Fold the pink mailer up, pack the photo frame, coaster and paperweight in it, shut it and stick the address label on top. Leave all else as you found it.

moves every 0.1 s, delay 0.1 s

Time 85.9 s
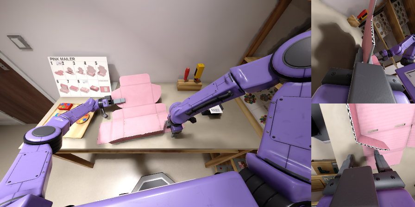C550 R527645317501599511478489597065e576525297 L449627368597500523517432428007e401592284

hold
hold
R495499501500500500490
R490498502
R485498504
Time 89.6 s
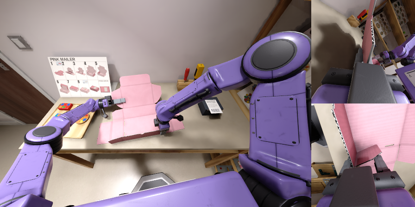C550 R513645321501599511479490597058e566527301 L449628368597500523517432428007e402592284

R521499495
R520499494
R518499495
R515500495500500500505
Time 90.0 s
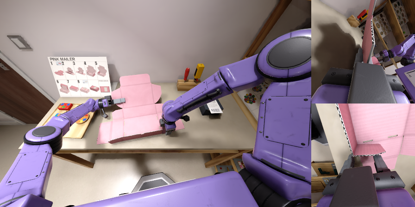C550 R520645319501599511479490597058e572525299 L449627368597500523517432428007e401592284

R510500497
R505500498500500499496
hold
hold
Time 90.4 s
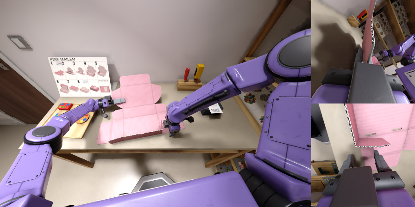C550 R524645318501599511479490597059e573525298 L449627368597500523517432428007e401592284

hold
hold
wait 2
R502498501500503502500
R504496502499507504503
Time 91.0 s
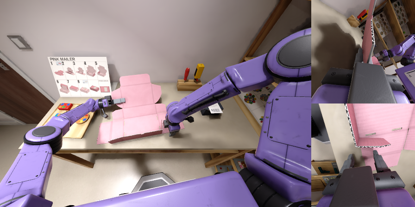C550 R524645318501599511479490597059e573524298 L449627368597500523517432428007e402592284

R505494504498510505500 L500499499
R506493505498511505494e520502496
R506492506498513505500 L500499499500500499500
R506492506498514506500 L499499500
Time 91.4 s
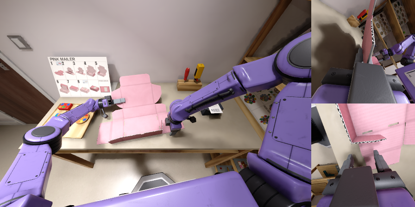C550 R525643319496600509491491599056e580525296 L449627367597500523517432428007e401592284

R506492507497515506500 L499498500
R507492508497515507500 L500498500500500499500
R506492509497516507500 L500498500
R506492509497517508496 L500498500500500499500
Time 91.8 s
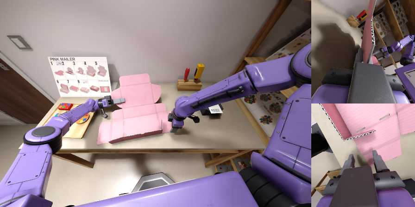C550 R527640322490599507511494599056e587526293 L449627367597499523516432428007e401592284

R505492510496518508500 L499498500500500499500
R505492512496519508496 L499498499
R504493514496519508500e517507495 L499498499500500499500
R503495515497519508500 L499497500500500498500
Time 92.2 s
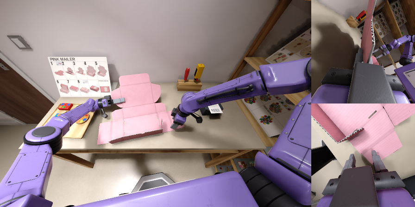C550 R529637326481598506534501594051e594527291 L449626367597498523515432428007e401592283

R503497514497518509500 L499497500
R502497515497518510500 L500498499
R500497516497515513500 L500498499500500499500
R498498517497512517497 L500497499
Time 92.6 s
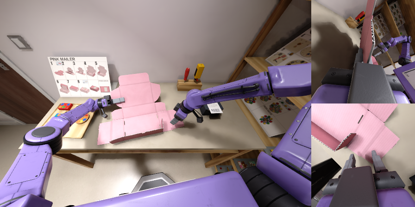C550 R529635331471595507554510583051e600531290 L448626367597496523514432428007e401592283

R496499519498510519500 L500497499500500498500
R495498521498509519500 L500497499
R492497523498509518500
R491497524498509517500 L499498499500501499500
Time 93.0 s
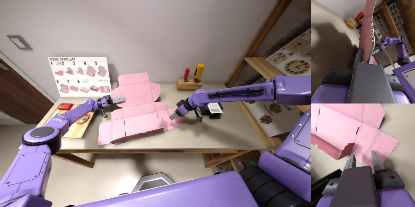C550 R527634338451586510561526575048e610543289 L448625367597495523513432428007e400592283

R489497526498509517500 L499498499
R490498529499508517503 L500497499500500498500
R490498529499508516500
R491498527499507515493 L499497499
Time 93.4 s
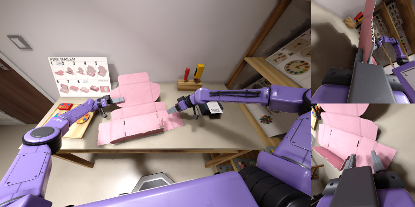C550 R524633348435574514561541568051e614555291 L448624367597494522512432428007e400592283

R490497524499507514500 L499498500501501499500
R491498523499506513500 L499498500
R492498521499506511500 L500498500
R493498518499505510500
